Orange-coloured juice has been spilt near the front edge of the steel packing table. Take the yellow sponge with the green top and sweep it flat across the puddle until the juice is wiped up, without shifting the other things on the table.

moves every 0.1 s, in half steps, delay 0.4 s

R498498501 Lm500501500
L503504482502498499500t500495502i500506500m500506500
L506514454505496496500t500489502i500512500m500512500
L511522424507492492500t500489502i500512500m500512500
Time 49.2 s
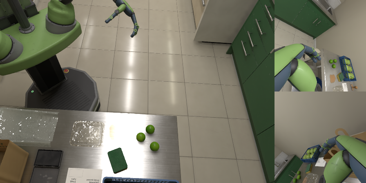C558 R362669340594531515516500401118t515472641i523610644m506610644e297579411 L490672447473527408410459514118t515527641i523390644m506390644e428578537

L512530406508490491500t500495500i500505500m500505500
L511532399510490490500t500497501i500504500m500504500
L508534398511490491500t500499500i500501500m500501500
L508532401511488491500t500496501i500504500m500502500
L507534400509488492500t500499500i500501500m500501500
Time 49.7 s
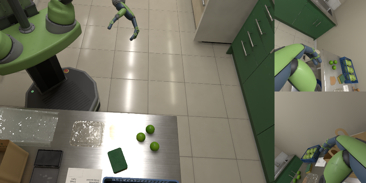C558 R362669340594531515516500401118t515472641i523610644m506610644e297579412 L491674439476530408409461511100t515517643i523402644m506402644e432578536

L506536393511488491500t500501500i500501500
L505538385512488490500t500503499e576526406
L503542377514486489500t500500502
L500544369514484489500t500500501
L496546364513484487500t500497502
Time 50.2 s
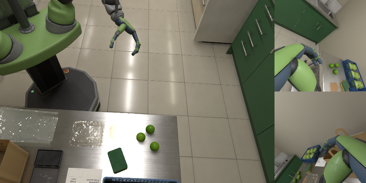C558 R362669340594531515516500401118t515472641i523610644m506610644e297579412 L494681419484537408406466502095t515514644i523405644m506404644e448582528

L494546361514484486500t500498501
L491546361514484486500
L488546361514484486500
L485546360513484487500
L482544360513484487500
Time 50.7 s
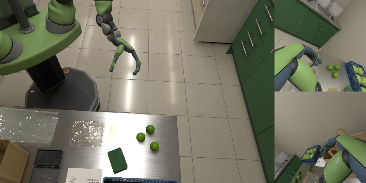C558 R362669340594531515516500401118t515472641i523610644m506610644e297579411 L495690393495545411404473491095t515515645i523405644m506404644e462588506

L478544358513484487500
L477544360513486487500
L471544359513486487500
L470544360513486487500
L467544363513486487500
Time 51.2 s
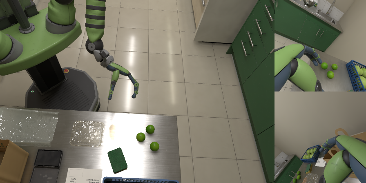C558 R362669340594531515516500401118t515472641i523610644m506610644e297579412 L494699365509553416404483479095t515514646i523405644m506404644e463598475

L465544364513486487500
L468540377511486488500
L471534397508488491500
L480522431505492493500
R501498504
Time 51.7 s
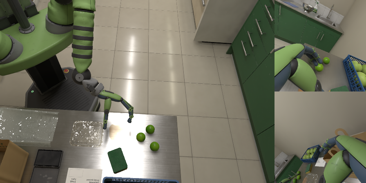C558 R362669340594531515516500401118t515472641i523610644m506610644e297579412 L489709337521559422405493469095t515514646i523405644m506404644e455613447

hold
L499498498
hold
hold
hold
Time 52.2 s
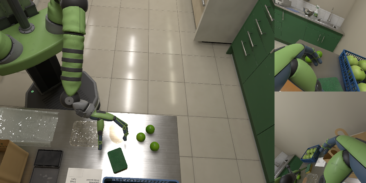C558 R362669340594531515516500401118t515472641i523610644m506610644e297579412 L485715320529562427407500463095t515514646i523405644m506404644e446629431

hold
hold
L502496506
hold
hold
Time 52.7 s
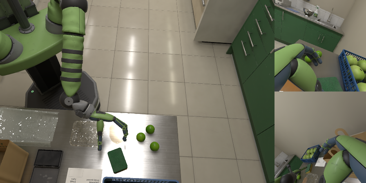C558 R362669340594531515516500401118t515472641i523610644m506610644e297579412 L485715320529562427407500463095t515514646i523405644m506404644e446629430

hold
hold
L506514485
L514532466
L521550450
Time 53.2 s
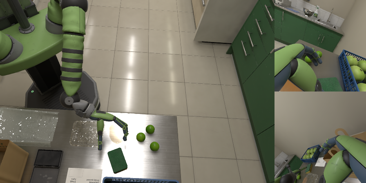C558 R362669340594531515516500401118t515472641i523610644m506610644e297579412 L485714320529562427407500463095t515514646i523405644m506404644e446629431

L525558442
L524560447
L519556457
L514552466
L510546474
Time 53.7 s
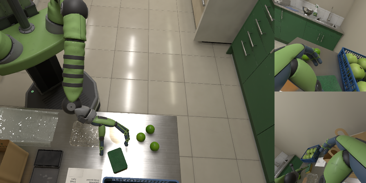C558 R362669340594531515516500401118t515472641i523610644m506610644e297579412 L487720315529562427407500463095t515514646i523405644m506404644e446635428

L507532484
hold
hold
hold
hold
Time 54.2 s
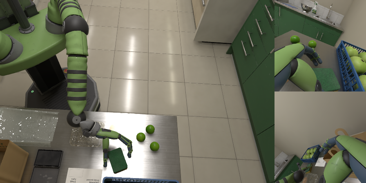C558 R362669340594531515516500401118t515472641i523610644m506610644e297579412 L491731306529562427407500463095t515514646i523405644m506404644e444652422

Lt500499499i500503500m500503500
Lt500491498i500508500m500508500
L500498503t500489499i500512500m500512500
Li500512500m500512500
Lt500495498i500512500m500512500
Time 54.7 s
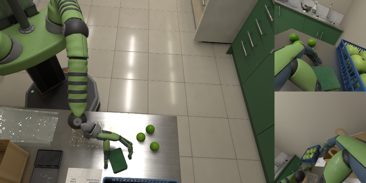C558 R362669340594531515516500401118t515472641i523610644m506610644e297579412 L491732306529562427407500463094t515514646i523405644m506404644e444655421

Lt500495498i500512500m500512500
Lt500494500i500510500m500511500
Lt500489502i500505500m500506500
Lt499496501i500501500m500501500
Lt499496501i500504499m500503499
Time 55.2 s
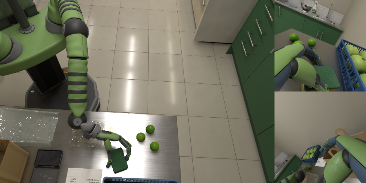C558 R362669340594531515516500401118t515472641i523610644m506610644e297579412 L491732306529562427407500463069t515505644i523421644m506420644e444655421

Lt500495501i499507498m500505498
Li499506499
L500494503500502500500
L498476507500504500500t500495501
L499454511500510500500i500504499m500504499
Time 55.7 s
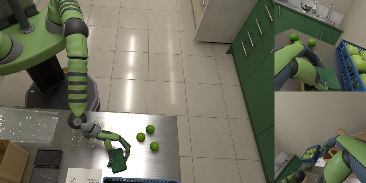C558 R362669340594531515516500401118t515472641i523610644m506610644e297579412 L491732306529562427407500463058t515500645i523428644m506425644e444655421

L498450517500520500500t500495501
L499460521502530499500
L499478527503538500500
L497486531503544500500t500495501i500503500m500504500
L495492532504546502500
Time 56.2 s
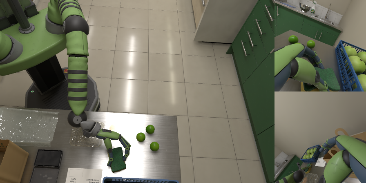C558 R362669340594530515516500401118t515472641i523610644m506610644e297579412 L491729306527562426406500466053t515498645i523431643m506427644e445652422

L494496533504548502500
L493500536504548502500t500495501i500504499m500504499
L492502538503546500500t500494501
L492504538501542502500
L492504532501536502500m500504499
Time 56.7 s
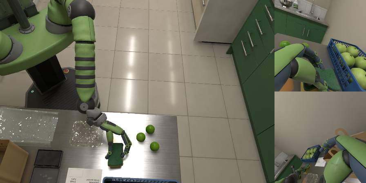C558 R362669340594530515516500401118t515472641i523610644m506610644e297579412 L489725311507563423400501492052t515497646i523432644m506428644e452638429

L493502523501526502500
hold
hold
hold
hold
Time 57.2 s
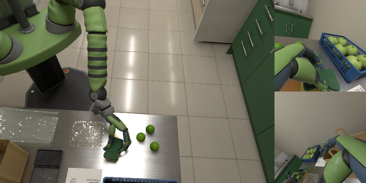C558 R362669340594530515516500401118t515472641i523610644m506610644e297579411 L486726317485565425402501521050t515496646i523433643m506429644e462632438

hold
L504518512
L508536522
L510544538
L510538551
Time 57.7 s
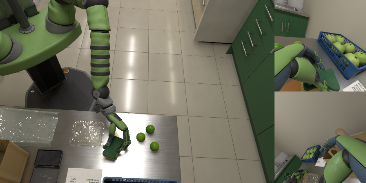C558 R362669340594531515516500401118t515472641i523610644m506610644e297579411 L486726318481565426403500525049t515496646i523433643m506429644e465632440

L507522563
L505510570
L503506577
L503504580
L504502582
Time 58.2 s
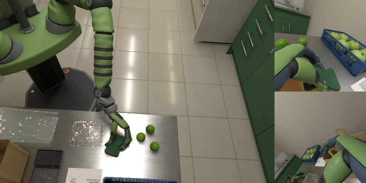C558 R362669340594531515516500401118t515472641i523610644m506610644e297579411 L487732323481565426403500525049t515496646i523433643m507429644e469635442

L504502582
L503502580
L503502577
L507502563
L514502543
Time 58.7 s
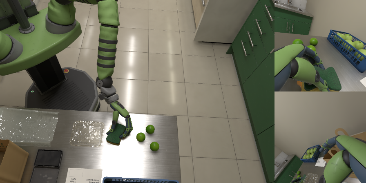C558 R362669340594530515516500401118t515472641i523610644m506610644e297579411 L488733338482565426403501525050t515496646i524433643m507429644e475631451

L516502510
L515502483
L509502457
L504500441
L499500429
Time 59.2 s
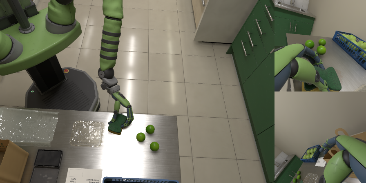C558 R362669340594531515516500401118t515472641i523610644m506610644e297579411 L489733350482565426403501525050t516496646i524433643m507430644e480627459

L497500426
L494500423
L494502423
L494502423
L495500424
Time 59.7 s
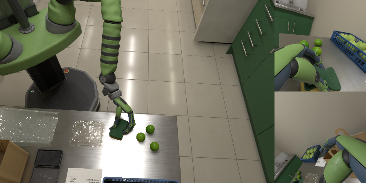C558 R362669340594531515516500401118t515472641i523610644m506610644e297579411 L491733340481565426403500525049t515496646i523433643m507430644e478630455

L495490427
L496478431
L496462441
L496452454
L496458473i499503500
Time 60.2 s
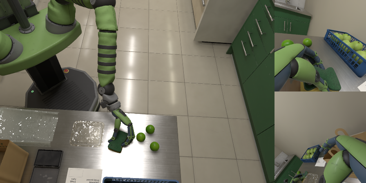C558 R362669340594531515516500401118t515472641i523610644m506610644e297579411 L490733325481565426403500525049t515496646i523433643m507430644e472635445

Lm500504499
Lt500494501
L501494502i500503499
hold
Li500504499
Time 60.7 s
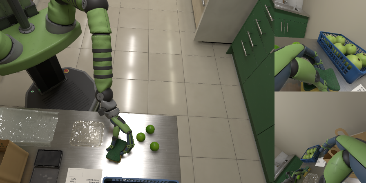C558 R362669340594531515516500401118t515472641i523610644m506610644e297579412 L489727315481565426403500525049t515496646i523433644m506430644e465635439

L498496501500498500500
L499496496500488500500
L498492488497476500500
L498492481497464500500
L497494480497456500500
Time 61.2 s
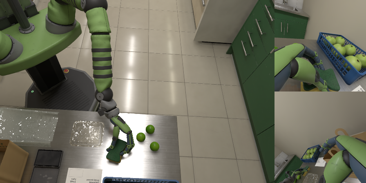C558 R362669340594531515516500401118t515472641i523610644m506610644e297579412 L490726315481565426403500525048t515495646i523434643m507430644e464634438

L497494477497452500500
L495496478497448500500
L495500478497448500500
L494504479497448500500
L493512482497456500500
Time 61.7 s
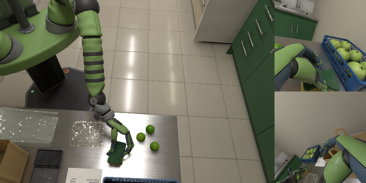C558 R362669340594531515516500401118t515472641i523610644m506610644e297579412 L490725311495564423400500506047t515495646i523435643m507430644e456634433

L495520484499464498500
L498532491499474498500
L499540496499482498500
L498532501
L498520501
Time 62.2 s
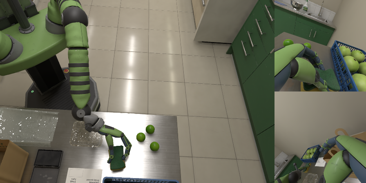C558 R362669340594531515516500401118t515472641i523610644m506610644e297579412 L491726306521562425404500473047t515495646i523435643m507430644e445643424

L500506503
Lm499504499
L500500503
hold
hold
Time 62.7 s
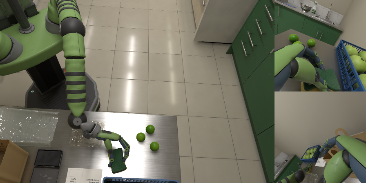C558 R362669340594531515516500401118t515472641i523610644m506610644e297579412 L491732305529562427407500463047t515495646i523435643m507430644e441653420

Lt500500501i500495501m500497500
Lt500510499i500482501m500485500
Lt500516497i500474500m500478499
Lt500515497i500477499m500480499
Lt501511497i500487499m500487499
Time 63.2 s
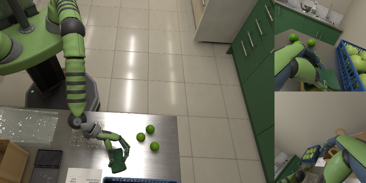C558 R362669340594531515516500401118t515472641i523610644m506610644e297579412 L491732305529562427407500463048t515495646i523435644m506431644e441653420

Lt501503499i500496500m500496500
hold
L501492504t500498500
L496468511m500501500
L493440521
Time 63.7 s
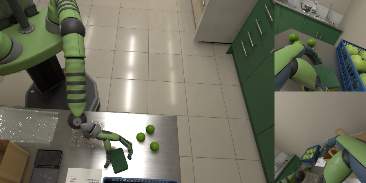C558 R362669340594531515516500401118t515472641i523610644m506610644e297579412 L491732305529562427407500463094t515514643i523405644m506405644e441654420

L493414536500502500500
L495406555500506500500
L504406582498516501500
L512410604498524501500
L515416621498530501500
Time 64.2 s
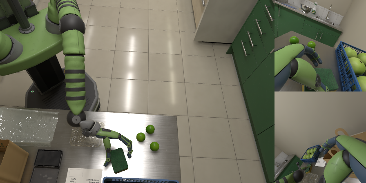C558 R362669340594530515516500401118t515472641i523610644m506610644e297579412 L490727307529562427407500463091t515512642i523406644m506406644e441650421

L516422628498532501500
L513424631500532500500
L513426628500532500500
L512434614500528500500
L511446594498524501500
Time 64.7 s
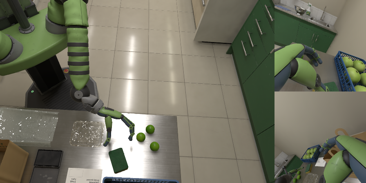C558 R362669340594530516516500401118t515472641i523610644m506610644e297579412 L491709324519561423403500476091t515512642i523406644m506406644e447623434

L506464562
hold
hold
hold
hold
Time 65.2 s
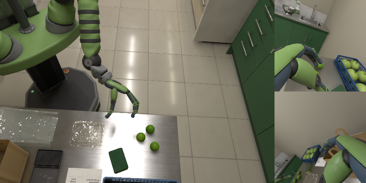C558 R362669340594530516516500401118t515472641i523610644m506610644e297579411 L493696345504560420400500495091t515512642i523406644m506406644e454603458

hold
hold
hold
hold
hold
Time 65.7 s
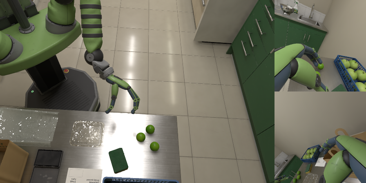C558 R362669340594531515516500401118t515472641i523610644m506610644e297579411 L493695348502560420400500497091t515512642i523406644m506406644e456600462

hold
hold
hold
hold
hold
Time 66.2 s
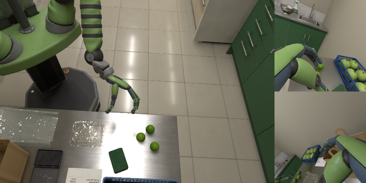C558 R362669340594531515516500401118t515472641i523610644m506610644e297579411 L493695348502560420400500497091t515512642i523406644m506406644e455600462

hold
hold
hold
hold
hold
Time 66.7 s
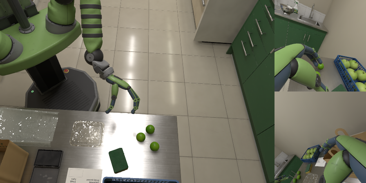C558 R362669340594531515516500401118t515472641i523610644m506610644e297579411 L493695348502560420400500497091t515512642i523406644m506406644e455600462

hold
hold
hold
hold
hold
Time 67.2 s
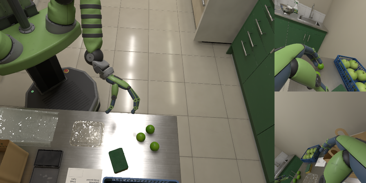C558 R362669340594531515516500401118t515472641i523610644m506610644e297579411 L493695348502560420400500497091t515512642i523406644m506406644e455600462

done
